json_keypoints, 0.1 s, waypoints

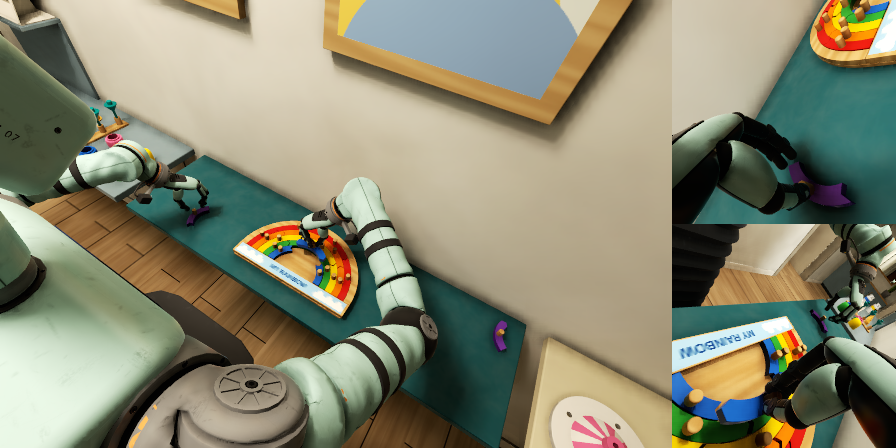R 472 -40 72, 0 -1 -100, -33 94 -1, 4, tips 13 29 104, 20 45 106, 5 46 105. L 403 305 51, 0 -1 -100, -91 42 0, 25, tips 13 -20 104, 20 -58 105, 5 -58 105. Base. Camera 70 -300 707, 58 29 -76, 53 -85 8
{"right": {"points": [472.6, -39.6, 191.7, 476.1, -51.7, 71.8, 468.3, -29.2, 71.6], "thumb": [12.6, 29.0, 104.4], "index": [20.2, 44.6, 106.2], "middle": [5.4, 46.1, 105.1]}, "left": {"points": [403.6, 306.4, 171.0, 382.6, 314.7, 51.0, 423.5, 295.6, 51.0], "thumb": [12.7, -20.4, 104.2], "index": [20.2, -58.2, 105.2], "middle": [5.1, -58.2, 105.2]}, "base": [0.0, 0.0, 0.000]}

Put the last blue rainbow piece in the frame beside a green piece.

{"right": {"points": [470.4, -24.7, 187.2, 474.1, -34.5, 67.3, 466.8, -15.9, 67.2], "thumb": [14.8, 38.0, 101.5], "index": [19.3, 43.3, 104.4], "middle": [5.4, 44.1, 104.1]}, "left": {"points": [402.8, 315.2, 164.2, 381.7, 322.6, 44.2, 423.6, 306.8, 44.2], "thumb": [12.0, -20.4, 104.2], "index": [20.1, -58.0, 105.2], "middle": [5.1, -58.3, 105.1]}, "base": [0.0, -0.3, 0.000]}
